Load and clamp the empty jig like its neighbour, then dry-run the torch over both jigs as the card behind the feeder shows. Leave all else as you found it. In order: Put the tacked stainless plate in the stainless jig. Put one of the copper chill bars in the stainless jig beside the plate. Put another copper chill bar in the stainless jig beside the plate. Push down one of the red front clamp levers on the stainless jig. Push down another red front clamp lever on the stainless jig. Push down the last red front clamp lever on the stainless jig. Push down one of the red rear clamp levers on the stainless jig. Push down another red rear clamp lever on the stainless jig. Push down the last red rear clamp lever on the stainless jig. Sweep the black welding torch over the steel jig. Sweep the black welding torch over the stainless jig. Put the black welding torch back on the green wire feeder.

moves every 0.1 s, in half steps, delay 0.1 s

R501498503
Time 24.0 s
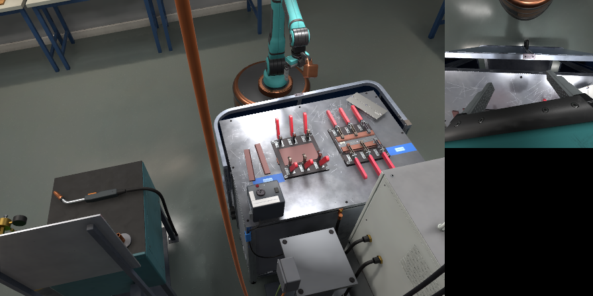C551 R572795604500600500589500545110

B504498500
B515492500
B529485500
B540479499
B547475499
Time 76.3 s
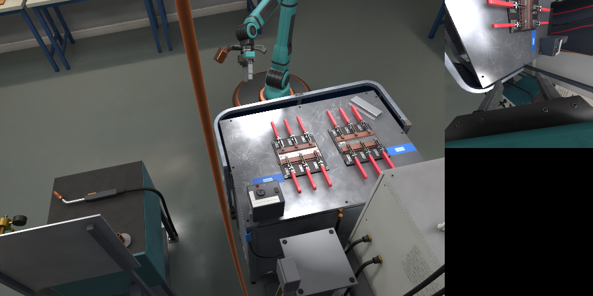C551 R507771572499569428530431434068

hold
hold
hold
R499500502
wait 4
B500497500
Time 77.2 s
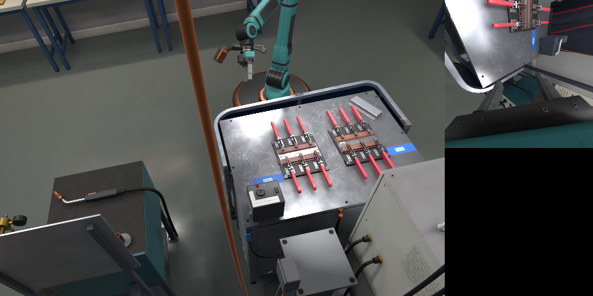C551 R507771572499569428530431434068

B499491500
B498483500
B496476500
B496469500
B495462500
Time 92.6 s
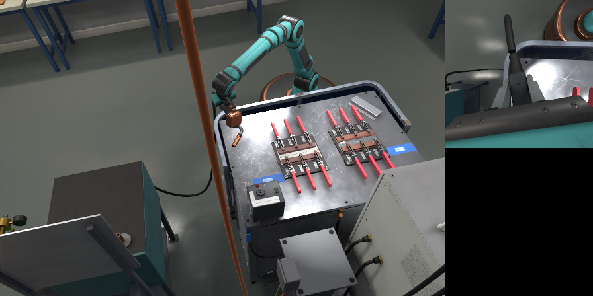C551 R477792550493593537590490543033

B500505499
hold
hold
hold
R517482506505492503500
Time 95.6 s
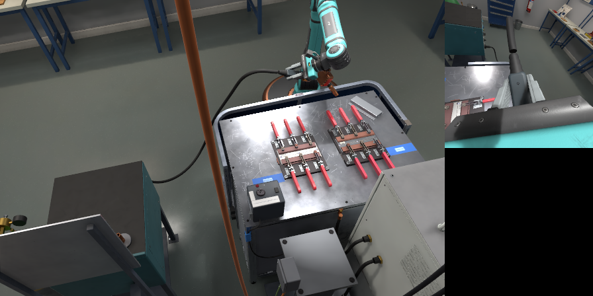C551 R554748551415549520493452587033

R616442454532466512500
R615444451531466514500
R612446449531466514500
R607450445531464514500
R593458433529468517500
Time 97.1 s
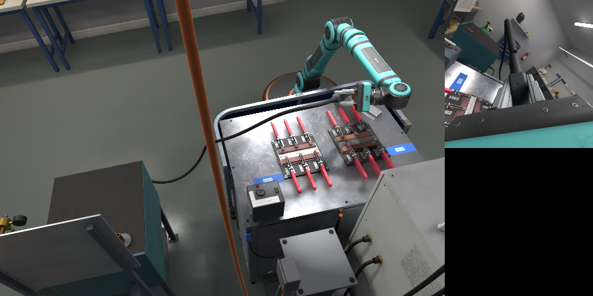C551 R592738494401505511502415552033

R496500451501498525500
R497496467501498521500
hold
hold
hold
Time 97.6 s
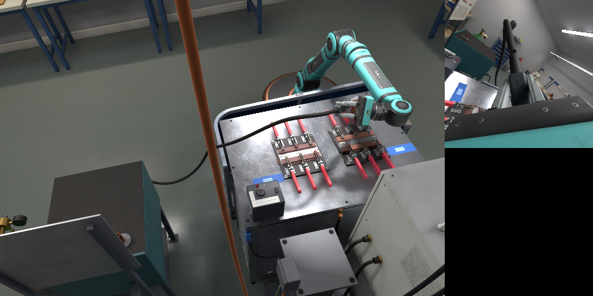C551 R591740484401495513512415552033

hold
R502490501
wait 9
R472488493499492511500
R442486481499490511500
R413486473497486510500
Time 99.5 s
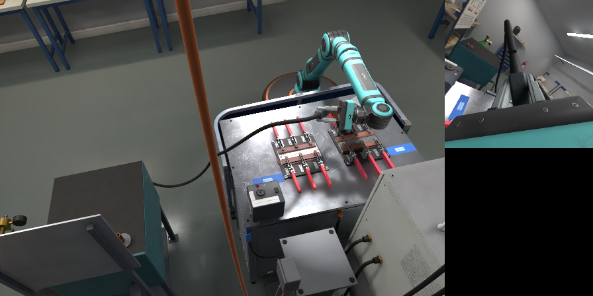C551 R570739477400495506508417555033

R392484465497484510500
R392484465497484510500
R392484465498484508500
R394486466498486508500
R409484471497486510500
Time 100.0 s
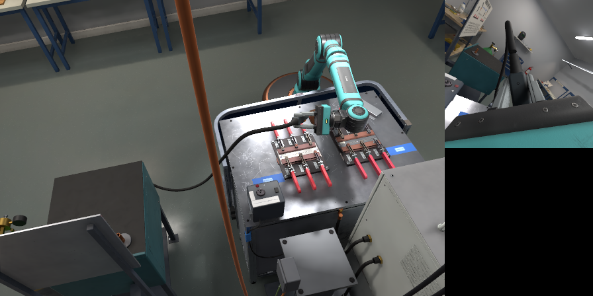C551 R547739469400495498503418557033

R428484479499488511500
R456484489
hold
hold
hold
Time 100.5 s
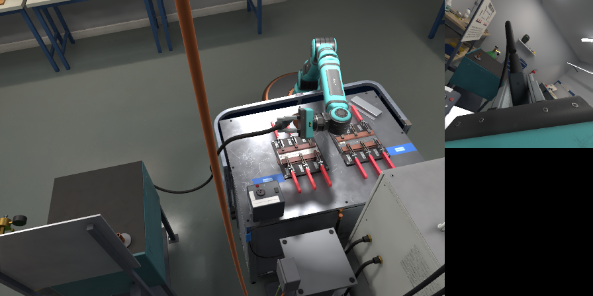C551 R533738464400495494500418558033

hold
hold
hold
hold
hold
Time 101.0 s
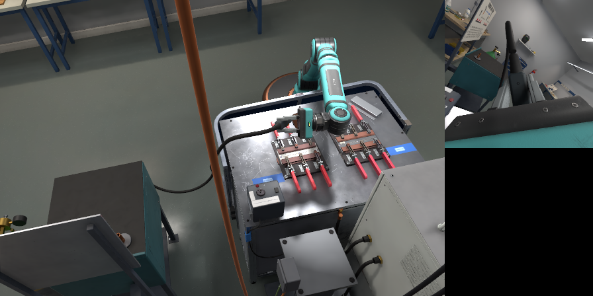C551 R532738464400495494500419558033

hold
R502490501
hold
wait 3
R486500513496500503500
R469516529492506494500
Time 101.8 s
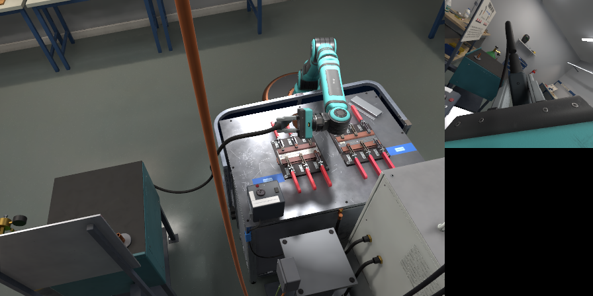C551 R532738464400495494500419558033

R449532543489512483500
R438540551488516476500
R433546556487518473500
R434548558485520472500
R433550560486520470500
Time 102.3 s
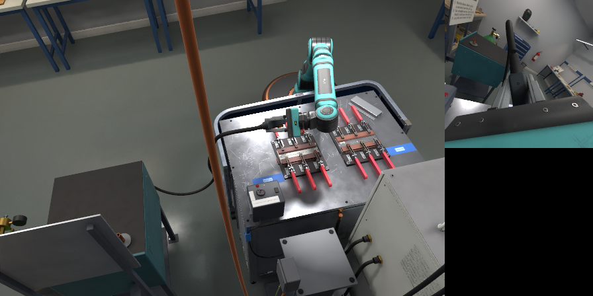C551 R520748474401516506493426567033

R435548561486520470500
R437546562486520470500
R438544563486522470500
R443538563483524476500
R447532563481528484500
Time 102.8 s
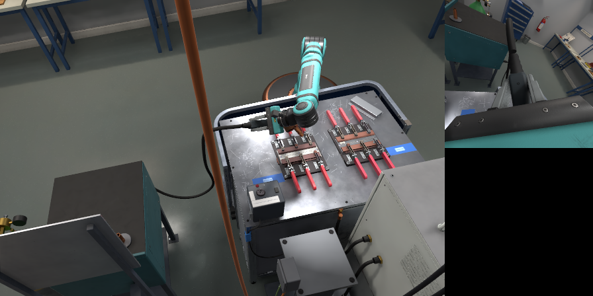C551 R505761488413545521488440579033

R453528561480532492500
R456526563479534493500
R458524564479536493500
R457522566479536493500
R459522567480534492500
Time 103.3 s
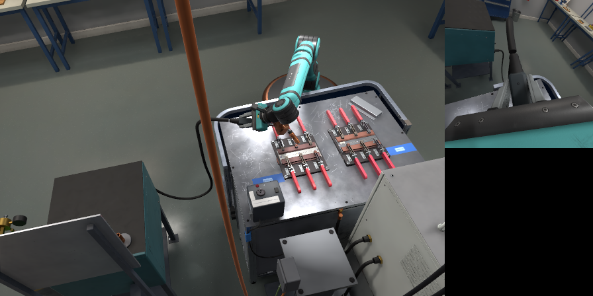C551 R496768500424556533505454589033

R459522567480534492500
R459522567478534491500
R460520565478536491500
R462522566480536492500
R463522564480536492500
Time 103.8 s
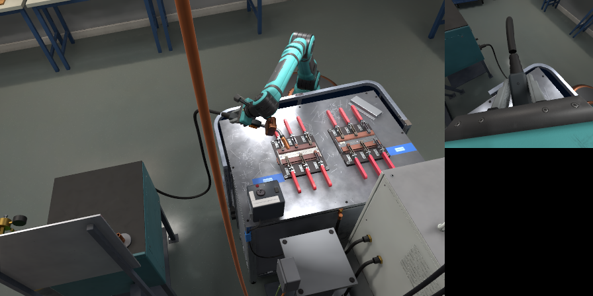C551 R487775514441569541528470591033

R466520561481536493500
R471518557481538493500
R476516551482540495500
R478514547482540495500
R480512544485540494500
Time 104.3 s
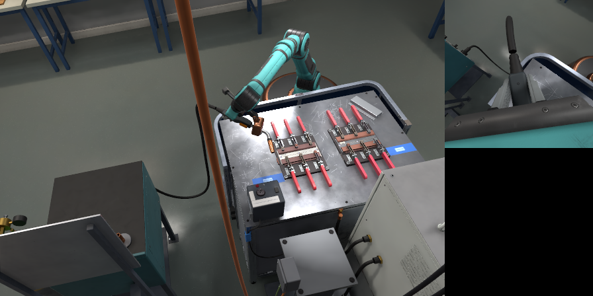C551 R480781526459580544553482583033

R480510544485540494500
R480512544485540494500
R480512544483540494500
R482512545483540494500
R482510543485538494500
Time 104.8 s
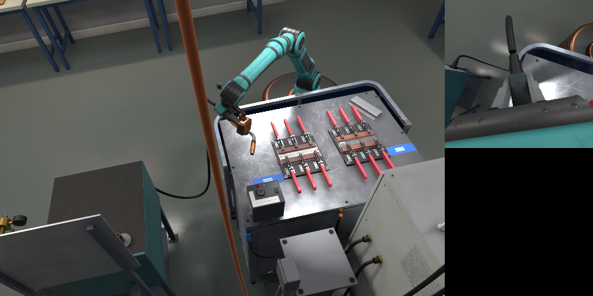C551 R475786535477588542576490564033

R486506536488532494500
R489502526491524495500
R494498515
R498496508500506500500
hold
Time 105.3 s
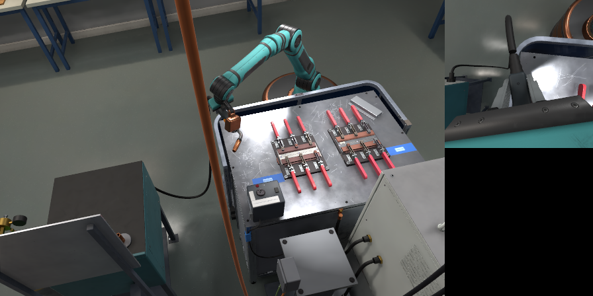C551 R472789541488592537587492549033

hold
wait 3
R504488505
hold
hold
hold
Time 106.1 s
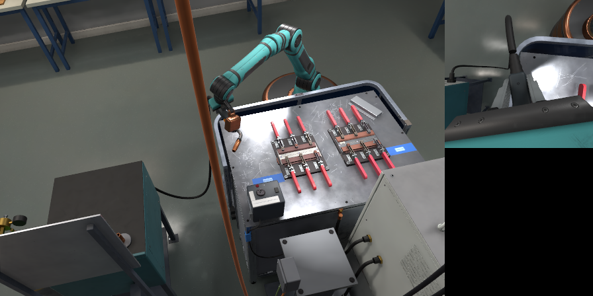C551 R472789541487592537587492549033

hold
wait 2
B500499500
B499495501
B499489502
B498483504
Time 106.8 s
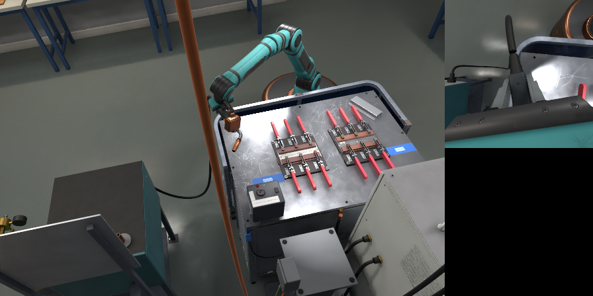C551 R472789541487592537587492549033

B498478505
R503492504503498499500 B497472506
B496467507
R501490503 B495461508
B495456509
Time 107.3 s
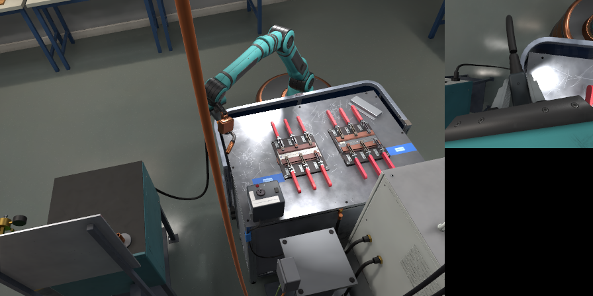C551 R462789538487592537586492551033

B495452510
B495448511
B494443512
B494439512
B493436513
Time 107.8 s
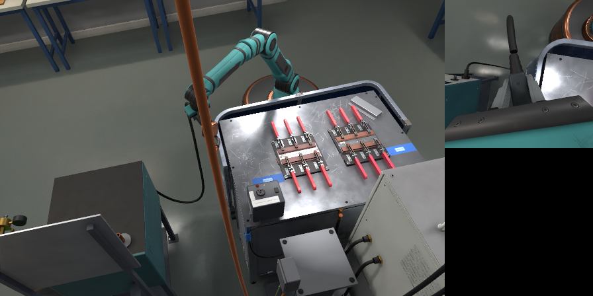C551 R442789531486592536584492554033

B493434514
R504490502502498501500 B493431515
B493429515
B492427515
B492426515
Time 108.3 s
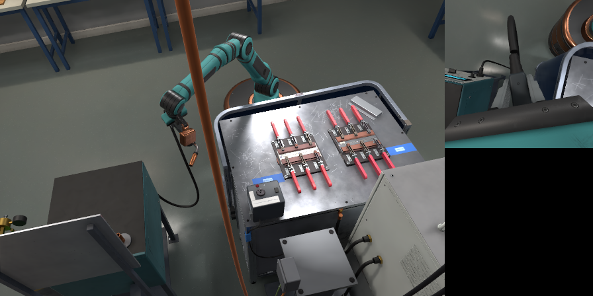C551 R416789520484592536581491558033

B492425515
B493425516
B493425516
B492425516
B492426515
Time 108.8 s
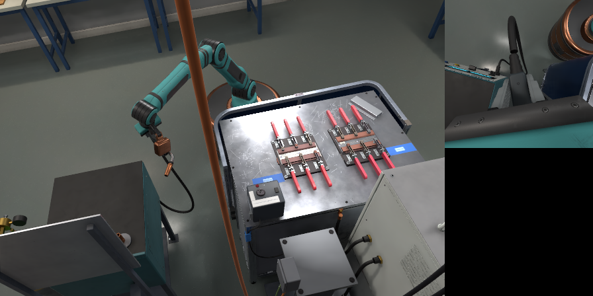C551 R387789507483592535577491563033

B493428515
R501490503501496503500 B493430514
B493433514
B493435514
R501490503 B493438513
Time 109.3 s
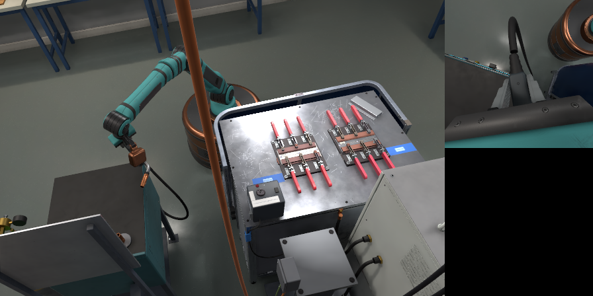C551 R360789493481592534574491567033

B494442512
B495446511
B495451510
B495455510
B495460509
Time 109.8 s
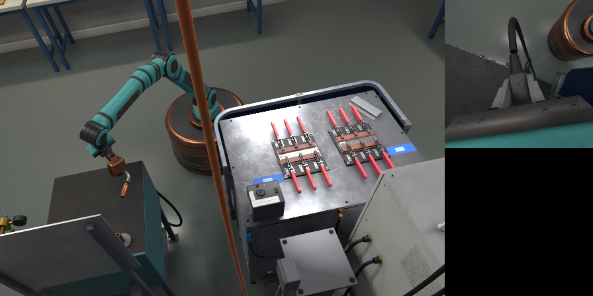C551 R339789480480592533571490570033

B496465507
B497470506
B497475505
B498481504
B499487503
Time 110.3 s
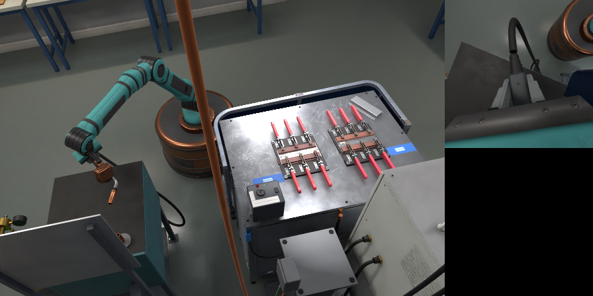C551 R328789473479592533569490572033

B499493502
hold
hold
hold
hold
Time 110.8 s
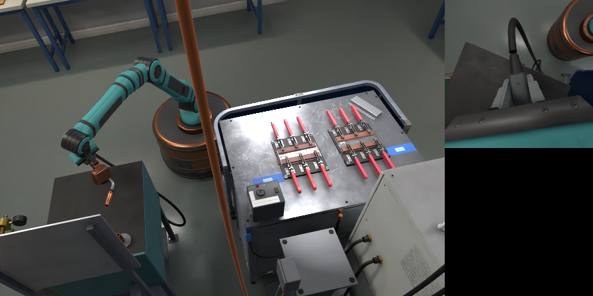C551 R325789471479592532569490572033

R512496506502508501500
R525500513500518500500
R539506520501530498500
R546510524498536499500
R550512526499540497500
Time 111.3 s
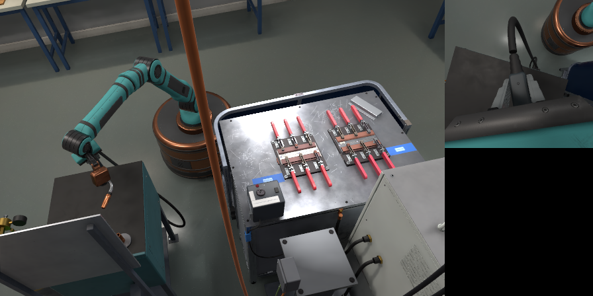C551 R330791473486592535578488562033

R552514527499542497500
R552514525499542497500
R552514525499542497500
R552512522499542497500
R548512520499542497500
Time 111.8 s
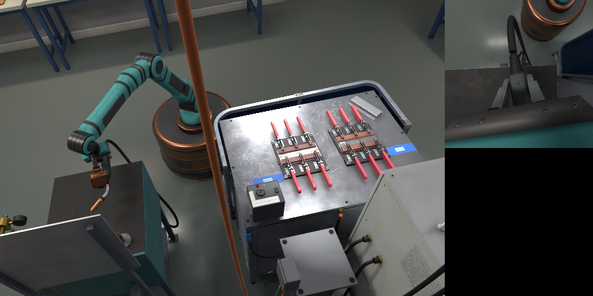C551 R341796478501593537594486532033

R545510517500544496500
R543508513500544496500
R540506509500544496500
R538506504500542496500
R538506501502542496500
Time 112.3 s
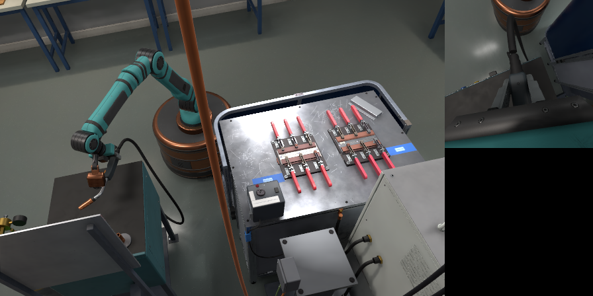C551 R350800480517593533599483498033

R536506496504542497500
R533504492505544498500
R528502485506542496500
R523498478506542496500
R516496472506542496500
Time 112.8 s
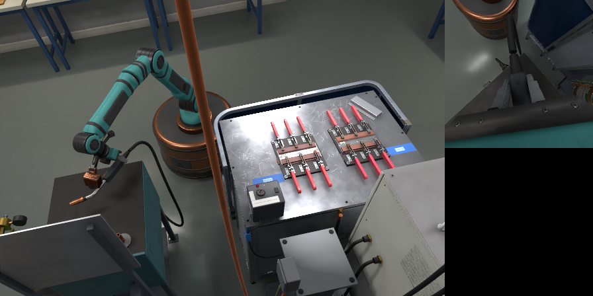C551 R357803478530591528592481465033

R512496468506544496500
R508498463506544496500
R502498456506544496500
R497500453506542496500
R493500452510542498500
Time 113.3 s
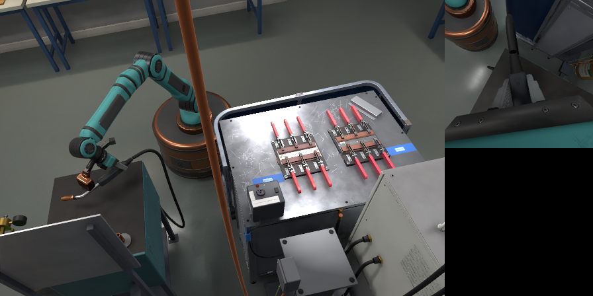C551 R359804470540589521574482435033

R488502449512542499500
R484504444514542503500
R481504441514542503500
R476506438514542503500
R472508436514542503500
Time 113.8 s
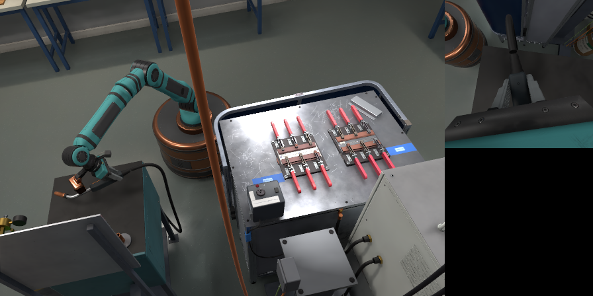C551 R356806458545588515548490413033

R471512438516542504500
R473518443514538503500
R479534458511528501500
R485546472
R493546487
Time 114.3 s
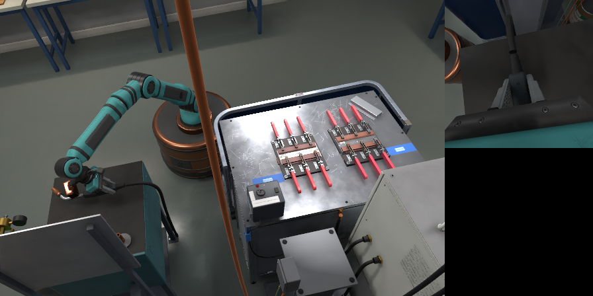C551 R350812445547588511522500402033

R497534496
R499516502
R501508503498504499527
hold
hold
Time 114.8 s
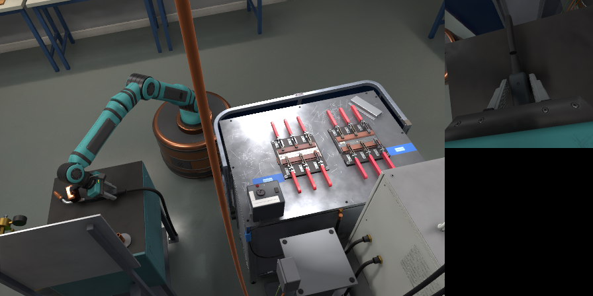C551 R350818444547588510521500402054

hold
hold
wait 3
R496470503
R494436504501502498511
R491398504498500508500
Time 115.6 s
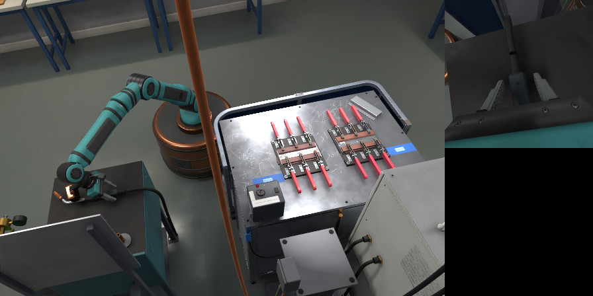C551 R349817444547588510520500402062

R494378508495500522513
R495368511492500532500
R495368513492500537506
R496386512492500534500
R497412510493500526500
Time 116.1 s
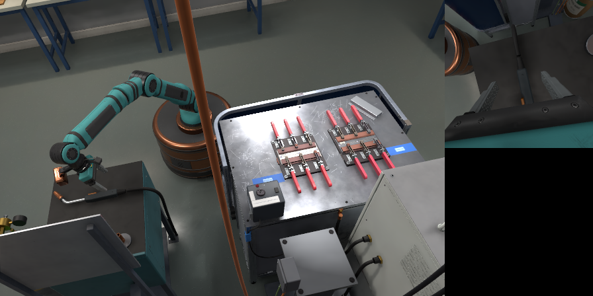C551 R347791445530595506520500402090

R499448506496500516500
R499474506
hold
hold
hold
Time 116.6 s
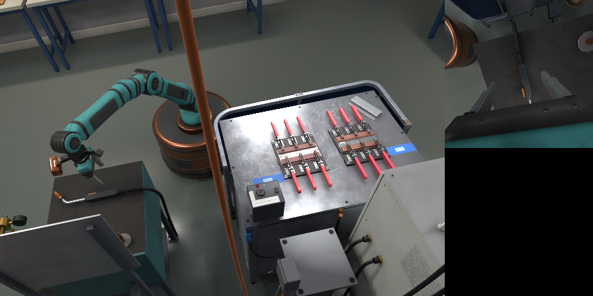C551 R347783446520598504520500402090

hold
hold
hold
hold
hold
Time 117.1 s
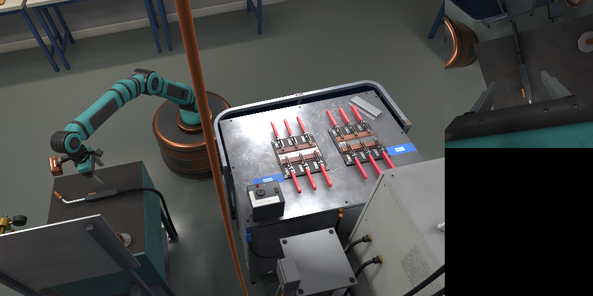C551 R347783446520598504520500402090

hold
hold
hold
hold
hold
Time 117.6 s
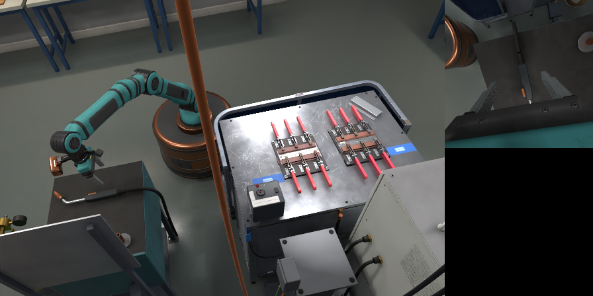C551 R347783446520598504520500402090

done
